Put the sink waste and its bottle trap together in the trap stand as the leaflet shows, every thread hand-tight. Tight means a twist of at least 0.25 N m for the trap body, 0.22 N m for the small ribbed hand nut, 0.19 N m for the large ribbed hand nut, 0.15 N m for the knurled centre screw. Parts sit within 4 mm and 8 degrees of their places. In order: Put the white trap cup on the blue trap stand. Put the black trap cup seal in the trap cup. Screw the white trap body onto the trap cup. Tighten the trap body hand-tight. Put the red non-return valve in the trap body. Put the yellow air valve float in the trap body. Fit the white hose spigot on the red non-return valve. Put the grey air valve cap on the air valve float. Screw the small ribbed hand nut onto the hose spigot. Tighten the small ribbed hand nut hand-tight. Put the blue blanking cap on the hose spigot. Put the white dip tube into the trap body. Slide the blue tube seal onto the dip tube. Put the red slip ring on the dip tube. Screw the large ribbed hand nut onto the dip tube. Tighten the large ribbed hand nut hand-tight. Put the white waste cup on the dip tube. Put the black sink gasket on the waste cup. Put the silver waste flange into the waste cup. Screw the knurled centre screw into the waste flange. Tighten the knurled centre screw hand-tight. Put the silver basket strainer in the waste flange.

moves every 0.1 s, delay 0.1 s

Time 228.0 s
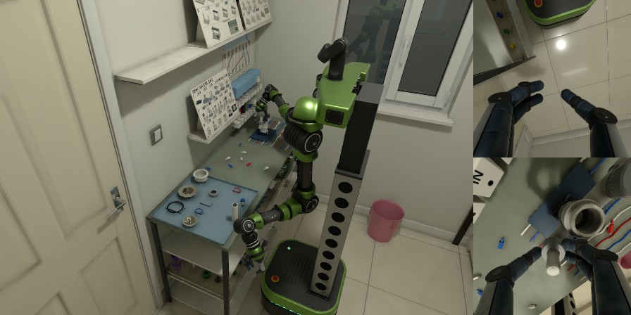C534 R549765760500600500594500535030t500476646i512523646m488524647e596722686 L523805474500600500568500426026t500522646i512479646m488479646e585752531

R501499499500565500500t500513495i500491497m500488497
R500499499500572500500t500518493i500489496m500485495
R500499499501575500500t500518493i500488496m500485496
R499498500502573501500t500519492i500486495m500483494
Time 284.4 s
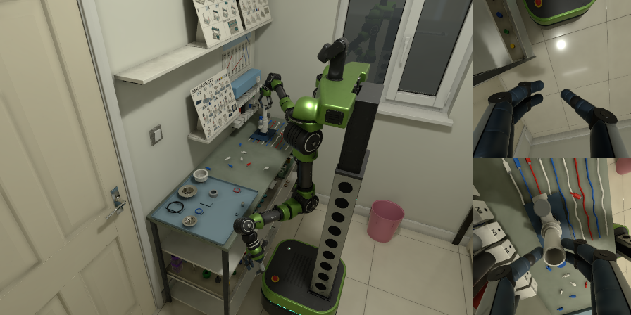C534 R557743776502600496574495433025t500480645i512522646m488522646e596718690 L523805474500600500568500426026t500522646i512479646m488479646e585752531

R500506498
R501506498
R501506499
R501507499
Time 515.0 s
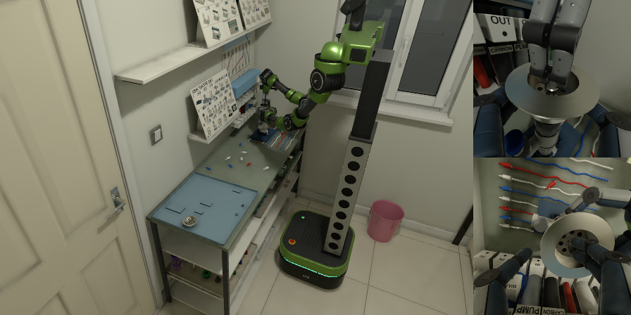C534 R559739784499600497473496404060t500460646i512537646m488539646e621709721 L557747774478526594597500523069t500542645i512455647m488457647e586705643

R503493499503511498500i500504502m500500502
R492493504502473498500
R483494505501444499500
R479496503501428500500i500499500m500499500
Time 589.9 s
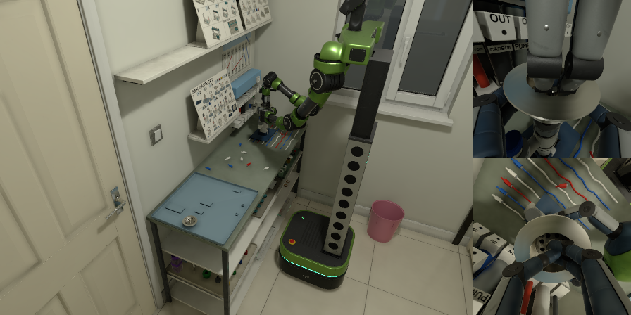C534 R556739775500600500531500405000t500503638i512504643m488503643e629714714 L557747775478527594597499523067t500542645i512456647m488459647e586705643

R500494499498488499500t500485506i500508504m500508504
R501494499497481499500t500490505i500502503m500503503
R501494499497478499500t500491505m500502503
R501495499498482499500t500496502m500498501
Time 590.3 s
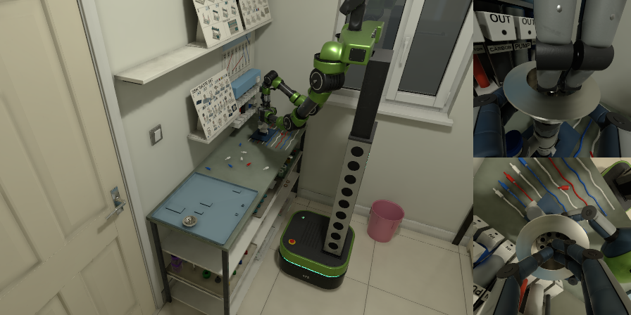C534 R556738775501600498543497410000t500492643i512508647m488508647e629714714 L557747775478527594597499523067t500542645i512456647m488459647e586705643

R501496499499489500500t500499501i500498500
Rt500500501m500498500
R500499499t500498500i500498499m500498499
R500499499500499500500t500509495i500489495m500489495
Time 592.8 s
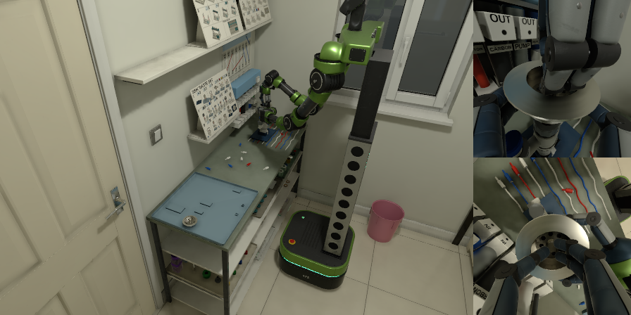C534 R556738775502600496555496416006t500488645i512511647m488511647e629714715 L557747775478527594597499523067t500542645i512456647m488459647e586705643

R501504498
R501505498
R501505499
R501505499499500499500t500501501
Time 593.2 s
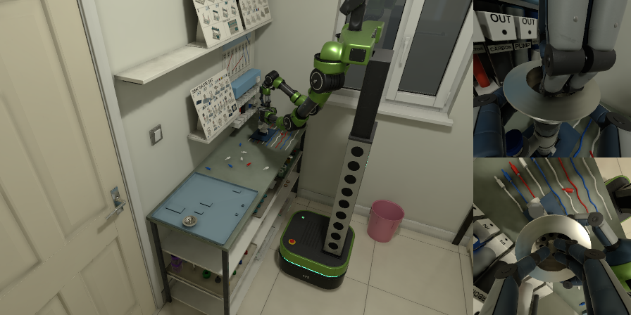C534 R556739775502600497555496416005t500488645i512510647m488510647e630714715 L557747774478527594597499523067t500542645i512456647m488459647e586705643

Rt500500501m500501500
hold
R501504498
Rt500498501
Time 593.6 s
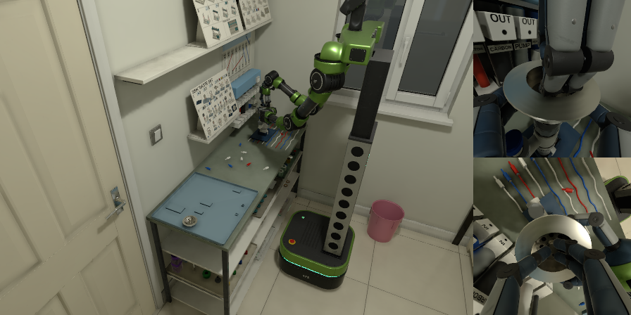C534 R556739776502600496555495416003t500491645i512511646m488510647e629714715 L557747774478526594597499523067t500542645i512456647m488459647e586705643

Ri500500499
Rt500500501
Rt500504501
hold
Rt500501499m500499499
Rt500512494i500489496m500489496 L500499500
Rt500521486i500481491m500481491
Rt500526483i500477488m500477488
Rm500477488
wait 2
R501504498500505500500
R501503498501510500500
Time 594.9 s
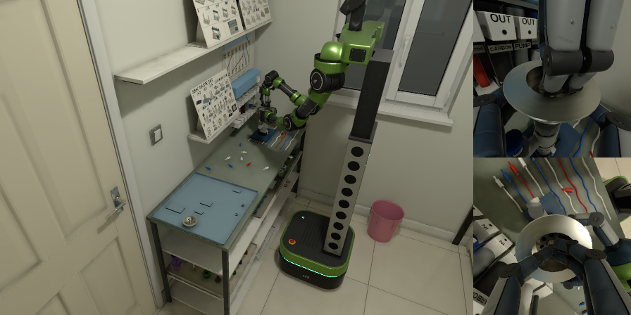C534 R556739776503600496555495416001t500493644i512511646m488510646e629714715 L557747774478526594597499523067t500542645i512456647m488459647e586705643

R501503498501514500500
R501503498501515500500
R501503498500512500500
hold
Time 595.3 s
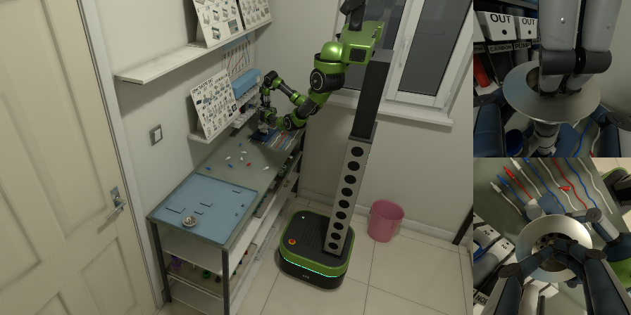C534 R556739775502600496545495411001t500493644i512511646m488510646e629713715 L557747774478526594597499523067t500541645i512456647m488459647e586705643

hold
hold
hold
R501503498501504500500
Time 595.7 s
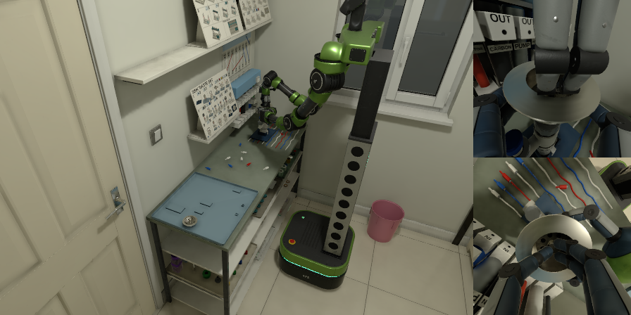C534 R556740776502600495540495408001t500493644i512511646m488510646e628713715 L557747774479526594597499522067t500541644i512456647m488459647e586705643

R501503498501508500500
R501503498500512500500
R501503498500513500500
R501503498500513500500
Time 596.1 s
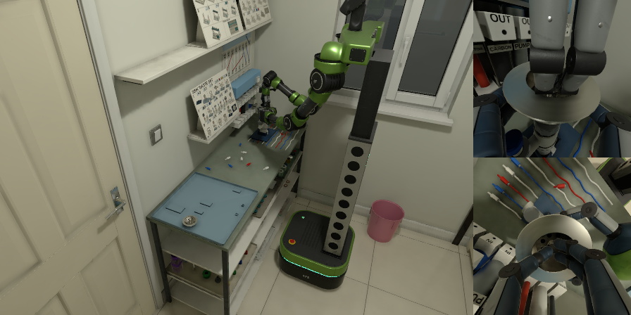C534 R556739775502600495532495405001t500493644i512511646m488510646e628713715 L557747774479526594597499522067t500541644i512456647m488459647e586705643

R501503498500513500500
hold
R501503498501506500500
hold
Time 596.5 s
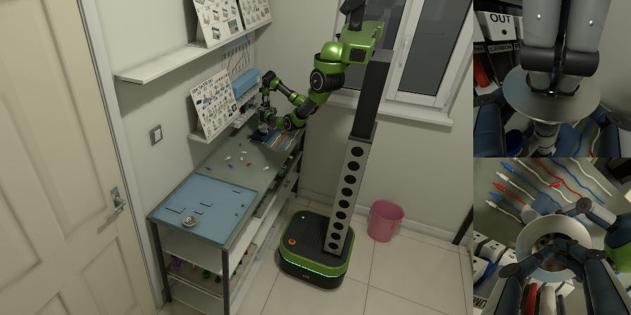C534 R556740776501600495521495402001t500493644i512511646m488510646e627713716 L557747774479526594597499522067t500541644i512456647m488459647e586705643

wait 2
R501503498500501500500
R501503498500502500500
R501503498500505500500
R501503498500508500500
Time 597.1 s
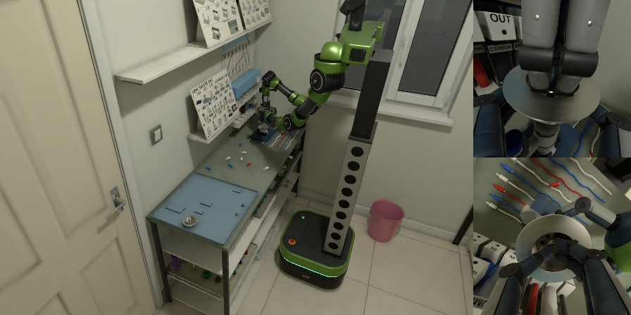C534 R556740776501600495520495402001t500493644i512511646m488510646e627713716 L557747774479526594597499522067t500541644i512456647m488459647e586705643

R501503498500511500500
R501503498500513500500
R501503498500514499500
R501503498501513499500
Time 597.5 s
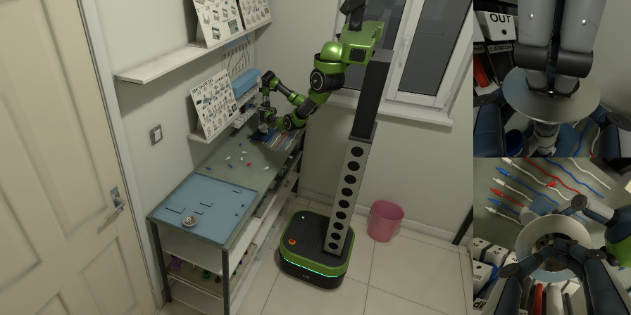C534 R556740776500600495510495401001t500493644i512511646m488510646e626712716 L557747774479526594597499522067t500541644i512456647m488459647e586705643

R501503498501510499500
hold
hold
hold
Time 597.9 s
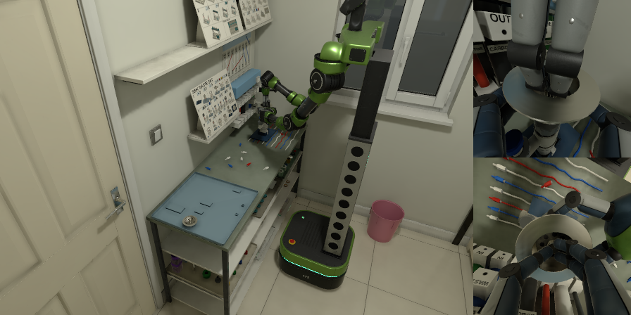C534 R556740776500600495500495400001t500493644i512511646m488510646e625712716 L557747774479526594597499522067t500541644i512456647m488459647e586705643

hold
R501503498500505500500
R501503498500509500500
R501503498500512500500
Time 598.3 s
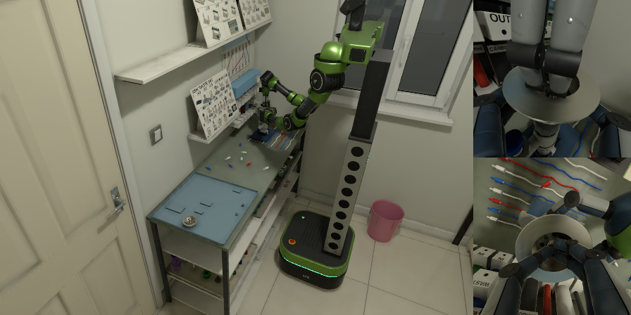C534 R556740776500600495497495400001t500493644i512511646m488510646e624712716 L557747774479526594598499522067t500541644i512456647m488459647e586705643

R501503498501513500500
R501503497501514500500
R501503497501513500500
R501503498500510500500
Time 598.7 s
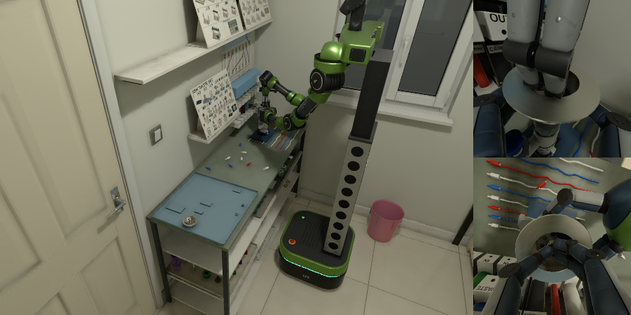C534 R556740776499600495485495401001t500492644i512511646m488510646e623711717 L557747774479526594598499522067t500541644i512455647m488459647e586705643

hold
hold
hold
hold
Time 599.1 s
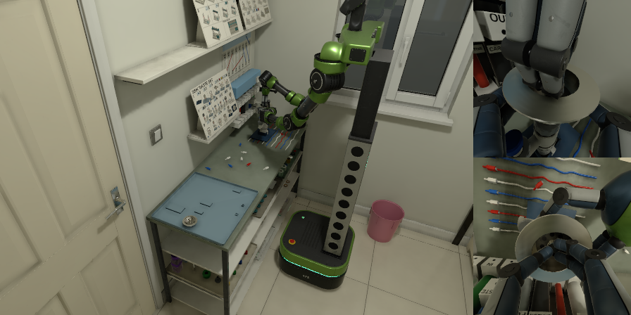C534 R556740776498600495479495402001t500493644i512511646m488510647e623711717 L557747774479526594598499522067t500541644i512455647m488459647e586705643

R501503497500505499500
R501503497500509499500
R501503497500512499500
R501503498500514499500
R501503498500514499500
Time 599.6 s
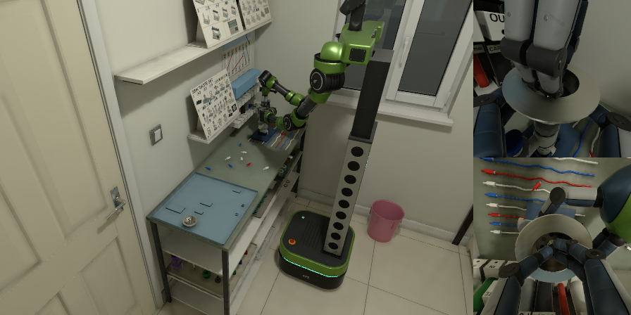C534 R556740775498600495473495404001t500493644i512511646m488510647e622710717 L557747774479526594598499522067t500541644i512455647m488459647e586705643

R501503498501514499500
hold
R501503498500507500500
R501503498500504500500
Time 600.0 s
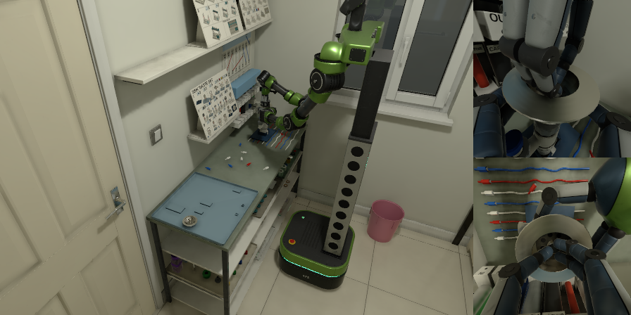C534 R556740776498600496461495408001t500493644i512511646m488510647e620710718 L557747774479526594598499522067t500541644i512455647m488459647e586705643

hold
hold
R500499499500500500500
hold
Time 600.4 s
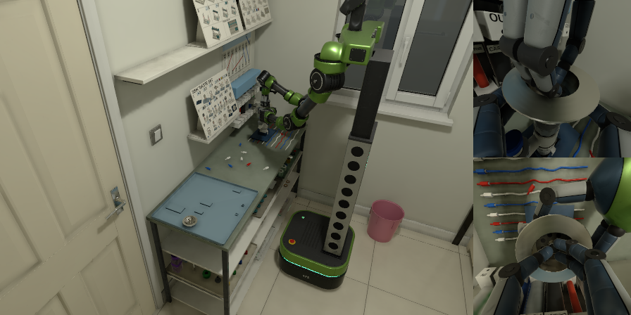C534 R557740776497600496459495409001t500493644i512511646m488511647e620710718 L557747774479526594598499522067t500541644i512455647m488459647e586705644

hold
hold
R501499498500500500500
hold
hold
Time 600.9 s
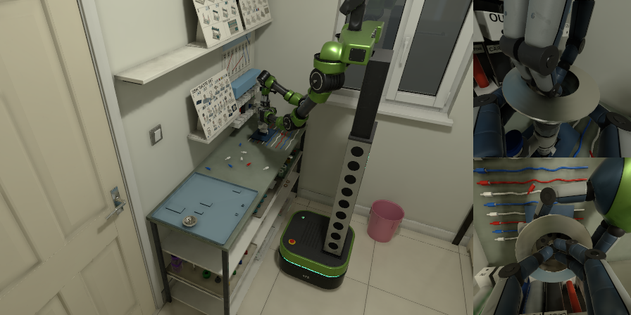C534 R557739776497600495460495409001t500493644i512511646m488510647e621710718 L557747775479527594598499522067t500541644i512455647m488459647e586705643

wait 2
Rt500523486i500480490m500479489
Rt500512494i500488495m500488495
Rt500499500i500497499m500497499
Rt500496501i500500501m500500499
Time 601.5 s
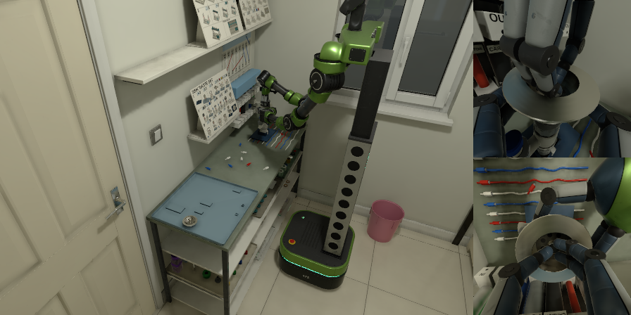C534 R557739776497600495460494408001t500492644i512510646m488510647e621710718 L557747775479526594598499522067t500541644i512455647m488459647e586705643

R500499499t500495501i500501500m500500499
Ri500501500
Rt500496501m500501500
Rt500497501
Rm500501501
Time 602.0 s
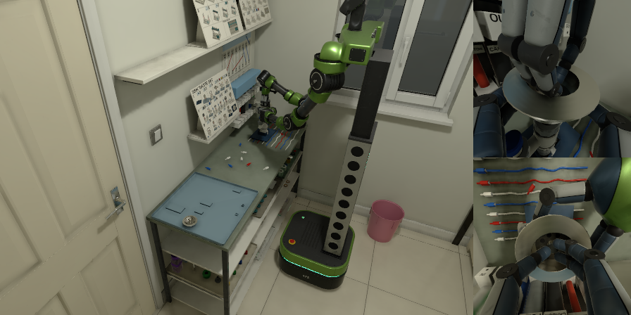C534 R557739776497600495460494409004t500489645i512509646m488510646e620709718 L557747775478526594597499523067t500541644i512455647m488459647e586705643

R500498498t500497502
R500495497501502499500i500502501
R500494497501498499500
R500494497501490499500t500499500i500502501
R501496498500487500500t500502499i500501500
